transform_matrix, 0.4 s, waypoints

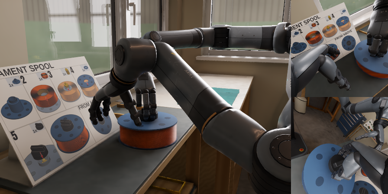R 543 62 100, 0 0 -100, -46 89 0, 60, tips 16 6 124, 27 82 125, 6 84 124, -14 43 56. L 555 241 132, -5 -30 -95, -99 17 0, 96, tips 17 13 122, 29 -106 123, 6 -107 125, -18 -107 121. Camera 212 872 361, 38 -90 -23, -92 -39 -1
right matrix: -0.888 -0.460 0.000 0.543 -0.460 0.888 0.004 0.062 -0.002 0.004 -1.000 0.100; gripper: 0.060; thumb: 0.016 0.006 0.124; index: 0.027 0.082 0.125; middle: 0.006 0.084 0.124; ring: -0.014 0.043 0.056
left matrix: -0.163 -0.985 -0.053 0.555 -0.937 0.172 -0.303 0.241 0.308 0.000 -0.951 0.132; gripper: 0.096; thumb: 0.017 0.013 0.122; index: 0.029 -0.106 0.123; middle: 0.006 -0.107 0.125; ring: -0.018 -0.107 0.121

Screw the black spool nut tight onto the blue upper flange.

right matrix: -0.977 -0.212 0.001 0.543 -0.212 0.977 0.005 0.061 -0.002 0.004 -1.000 0.097; gripper: 0.046; thumb: 0.018 0.025 0.122; index: 0.026 0.074 0.124; middle: 0.006 0.074 0.122; ring: -0.013 0.043 0.056
left matrix: -0.156 -0.986 -0.052 0.555 -0.939 0.165 -0.303 0.241 0.307 0.001 -0.952 0.132; thumb: 0.017 0.012 0.122; middle: 0.006 -0.106 0.124; ring: -0.018 -0.106 0.121
